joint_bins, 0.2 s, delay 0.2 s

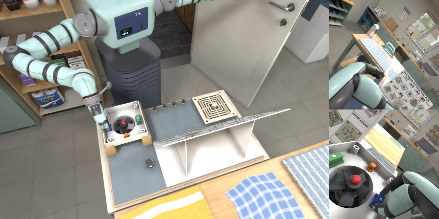R joints 47 90 -40 118 80 -74 90, 505 -360 954, 3 10 -99, 96 -29 0, 10, tips 13 24 104, 13 54 105, 6 38 53. L joints 19 84 36 93 -88 83 -121, 468 414 1278, 31 -95 -10, -86 -32 40, 81, tips 13 10 103, 18 -89 104, 3 -89 105. Torso joints 220. Base. Camera 984 -410 1630, -49 34 -80, 58 82 -1

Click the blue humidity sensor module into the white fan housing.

128 128 128 128 128 128 128 54 128 125 128 128 131 128 128 128 129 128 128 128 128 128 128 128 255 128 128 128 128 128 128 128 128 128 128 128 128 128
